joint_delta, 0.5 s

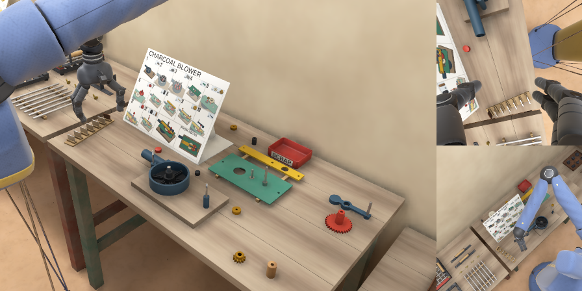R joints 108 6 -110 128 -65 4 40, 467 102 172, 0 -1 -100, -99 17 0, 106, tips 0 -68 177, 15 61 179, -15 60 178. Torso joints 760. Base. Camera -59 -1086 889, 55 62 -56, 76 -65 4

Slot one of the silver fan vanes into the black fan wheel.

R477379510447511489373465t500516500i500479500m500478500 T501 B500500500
